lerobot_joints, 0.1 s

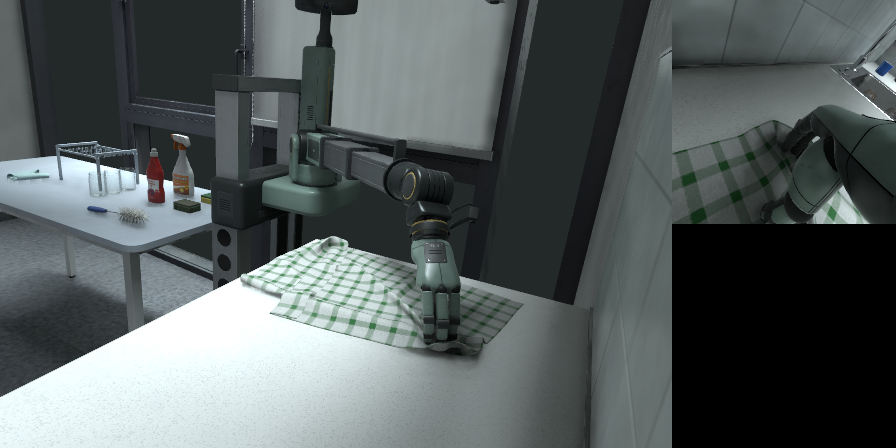R joints 46 94 226 225 -9 -56 22, 725 -696 926, 9 1 -100, 45 -89 3, 66, tips 15 8 124, 21 86 125, 5 92 125, -13 85 122. Torso joints 559. Camera 869 -1353 1292, -45 84 -30, 87 49 7
{"j1.pos": 45.5, "j2.pos": 93.6, "j3.pos": 226.1, "j4.pos": 225.4, "j5.pos": -8.8, "j6.pos": -55.7, "j7.pos": 21.8, "grip.pos": 69, "thumb_x.pos": 15.2, "thumb_y.pos": 7.7, "thumb_z.pos": 124.3, "index_x.pos": 20.5, "index_y.pos": 86.1, "index_z.pos": 125.0, "middle_x.pos": 4.6, "middle_y.pos": 92.3, "middle_z.pos": 125.4, "ring_x.pos": -12.6, "ring_y.pos": 85.4, "ring_z.pos": 121.7, "t1.pos": 559.2}

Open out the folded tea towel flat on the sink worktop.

{"j1.pos": 45.7, "j2.pos": 93.4, "j3.pos": 227.4, "j4.pos": 226.8, "j5.pos": -7.5, "j6.pos": -55.5, "j7.pos": 20.5, "grip.pos": 81, "thumb_x.pos": 14.4, "thumb_y.pos": 1.6, "thumb_z.pos": 124.2, "index_x.pos": 20.5, "index_y.pos": 88.1, "index_z.pos": 126.0, "middle_x.pos": 4.5, "middle_y.pos": 100.6, "middle_z.pos": 125.0, "ring_x.pos": -12.6, "ring_y.pos": 89.2, "ring_z.pos": 121.7, "t1.pos": 559.0}
